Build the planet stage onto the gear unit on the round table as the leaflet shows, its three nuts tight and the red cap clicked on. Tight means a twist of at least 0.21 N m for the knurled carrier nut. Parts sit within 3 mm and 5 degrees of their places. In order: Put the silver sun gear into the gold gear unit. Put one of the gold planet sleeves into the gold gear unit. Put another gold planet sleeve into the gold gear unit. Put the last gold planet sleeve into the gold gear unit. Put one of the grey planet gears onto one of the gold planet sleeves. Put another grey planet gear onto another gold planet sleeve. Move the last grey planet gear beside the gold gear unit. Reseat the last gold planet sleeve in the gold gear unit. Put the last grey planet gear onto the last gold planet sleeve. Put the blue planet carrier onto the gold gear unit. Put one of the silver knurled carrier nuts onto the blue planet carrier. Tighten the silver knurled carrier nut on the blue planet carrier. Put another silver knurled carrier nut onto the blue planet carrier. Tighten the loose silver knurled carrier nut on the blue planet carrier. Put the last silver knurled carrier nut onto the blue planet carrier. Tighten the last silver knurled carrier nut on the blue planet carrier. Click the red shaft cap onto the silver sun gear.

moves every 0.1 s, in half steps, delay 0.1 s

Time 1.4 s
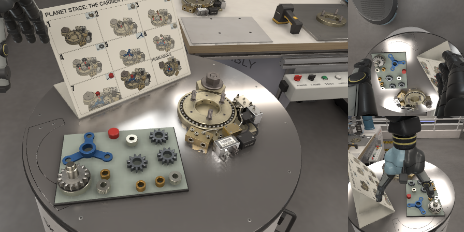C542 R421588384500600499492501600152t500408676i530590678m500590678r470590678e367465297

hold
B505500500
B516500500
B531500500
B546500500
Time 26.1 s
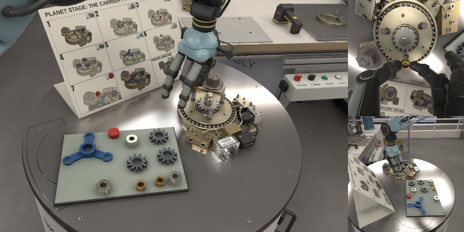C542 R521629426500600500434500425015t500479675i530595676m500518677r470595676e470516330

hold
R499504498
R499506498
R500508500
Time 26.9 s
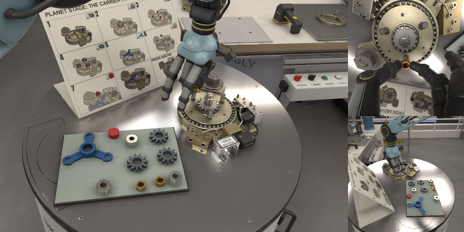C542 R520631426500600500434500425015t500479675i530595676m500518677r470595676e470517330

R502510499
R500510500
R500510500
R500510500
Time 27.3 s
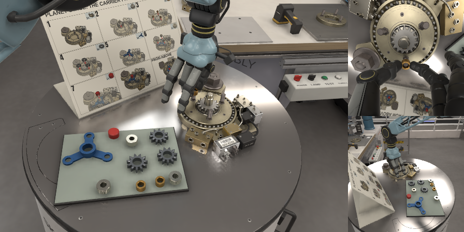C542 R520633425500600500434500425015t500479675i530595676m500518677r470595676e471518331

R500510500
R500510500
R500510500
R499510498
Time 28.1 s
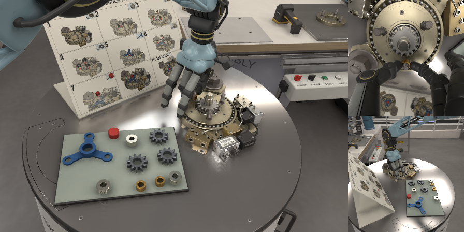C542 R520637426500600500434500425015t500479675i530595676m500518677r470595676e471520331

R499510498
R499510498e496502508
R502508499
R500500500
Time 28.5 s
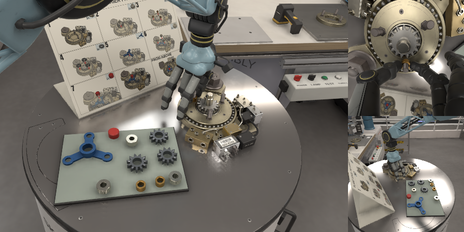C542 R520639425500600500434500425015t500479675i530595676m500518677r470595676e471520332

hold
hold
hold
hold
hold
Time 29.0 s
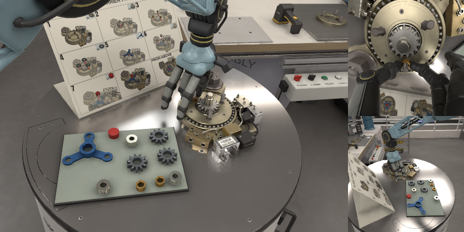C542 R520639426500600500434500425015t500479675i530595676m500518677r470595676e471520332

R500498500t500517493m500472488
R500496500t500507498m500489496
R499494498t500499500m500499500
R499486498m500500499
R501464497m500500499
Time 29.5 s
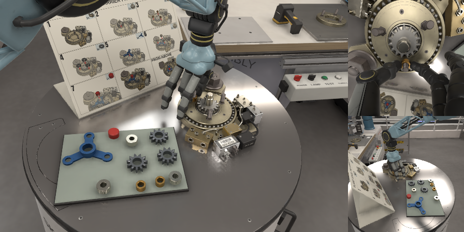C542 R520638425500600500434500425018t500478675i530595676m500519678r470595676e471520332

R496442491500504500500t500500499m500500499e495472479
R480438453500520500500t500498500m500502500e498444443
R463450409500538500500t500499499e483416420
R451468381500550500500t500498500i500511494m500503500r500511494e465400415
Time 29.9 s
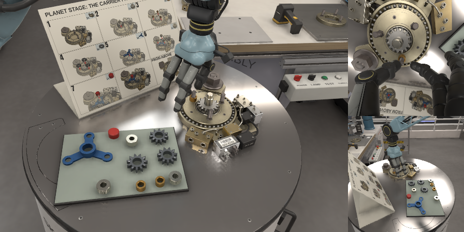C542 R518628420500600500427500431021t500476675i530595676m500520677r470595676e470514327

R445480375501554502500t500498501i500517491m500503501r500517491e449402424
R445490375499556503500i500517490r500517490e444412431
R447496371499556503500t500498501i500515490m500502501r500515490
R446500370499556503500i500513490r500513490
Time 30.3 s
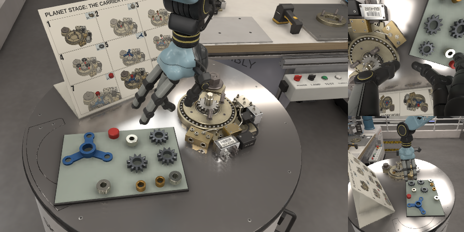C542 R507625395501600501407501463026t500474675i530611667m500523678r470611667e460494311

R446504370499556503500i500510493
R446508373498556504500i500507495r500507495
R447512374497554502500i500503497r500504497
R448520376498554501500i500501499
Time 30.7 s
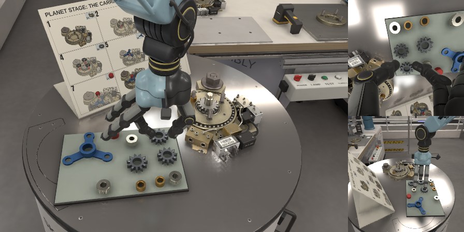C542 R496626369500600501400500502027t500474676i530624658m500524678r470624658e448480299

R451528384498550501500i500501499
R464540414499536503500r500503497
R479546451499520503500i500504496
R494536480498510501500i500503497
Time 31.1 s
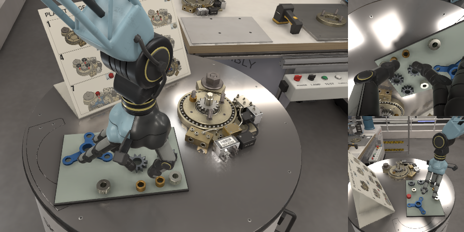C542 R487632348501600501405500532027t500474676i530623659m500524678r470622660e439473292

hold
Ri500504497
hold
R501502502i500502498
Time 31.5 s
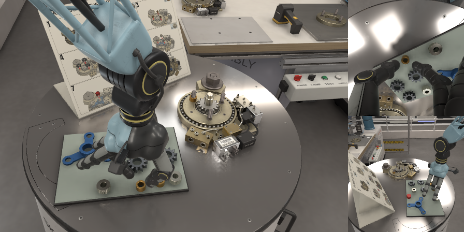C542 R487635347500600500406500535027t500474676i530624658m500524678r470622659e440474293

R501512502
R500522500500498500500
R500526500
R500524500
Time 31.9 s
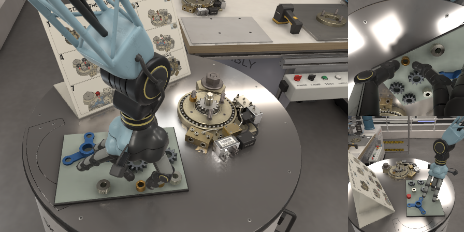C542 R487638347500600500406500534027t500474676i530625657m500524678r470622659e442475294

R500520500
R500516500
R500508500500500500500
R500502500
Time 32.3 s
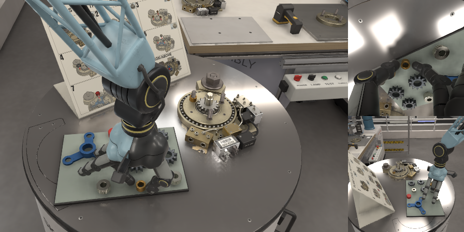C542 R487642347500600500406500534027t500474676i530625657m500524678r470622659e445477296

hold
Rm500501500
Rt500501500m500499500r500502498
Rt500504500m500496500
R502500499
Rt500505500m500495500
Rt500505500m500495500
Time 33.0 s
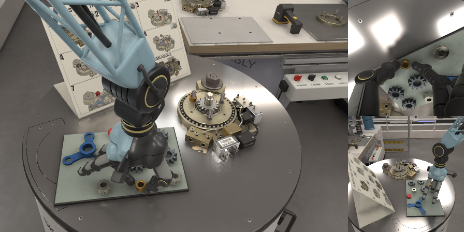C542 R487642347500600500406500534024t500476676i530625657m500523678r470622660e445477296

Rt500505499i500499501m500493498
Rt500514494i500494505m500478490r500499500
Rt500522490i500493506m500465482r500496504
R500496500t500520490i500493506m500468484r500493506
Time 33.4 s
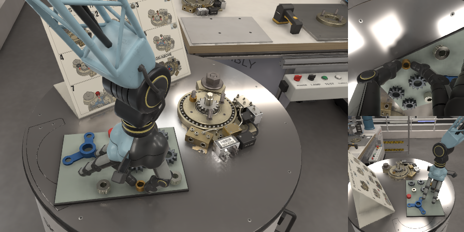C542 R487642347500600500406500534017t500479676i530623658m500519678r470620661e445477296

R497474499t500520491i500492506r500493505e479486495
R502448503i500492506r500493505
R516426523500498500500i500492506m500467484r500494504
R537420548500494500500i500492505r500494504
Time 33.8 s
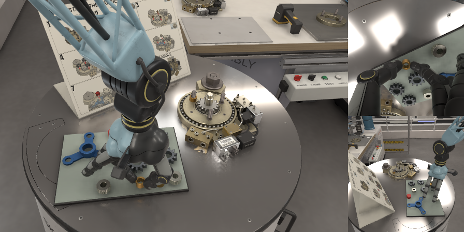C542 R487637347500600500406500534015t500480675i530614666m500519677r470612668e441475294

R557434575498492501500i500492505r500494503
R567454590498490501500
R573472598500490500500i500493504r500496502
R577480600500490500500r500494503
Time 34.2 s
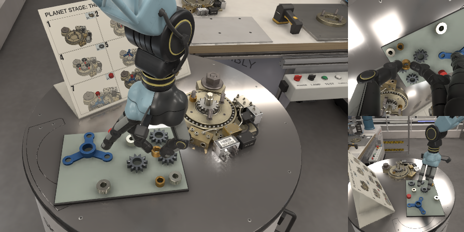C542 R497624360500600500404500529015t500480675i530605672m500519677r470604672e442476295

R575486601500490500500r500493503
R575492601502488499500
R575498601502488499500i500498501r500495502
R574504600502490499500e551568562
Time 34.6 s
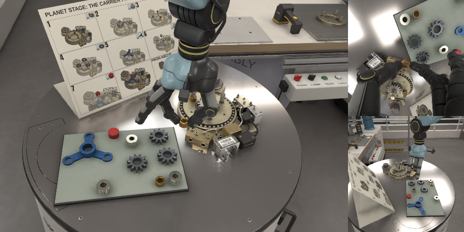C542 R513621381499600499402499522015t500480675i530600674m500519677r470597675e454486305

R573514598502490499500e550576567
R569524591501490497500
R550538563501492497500
R527544533
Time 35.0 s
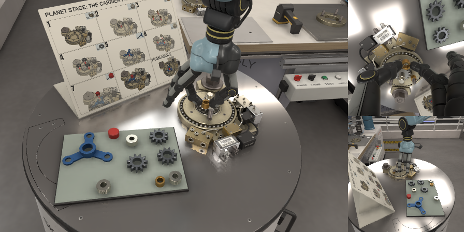C542 R528623401499600499401499514015t500480675i530599675m500519677r470595676e465502318

R507532510
R501512502
hold
R501498497502500499500
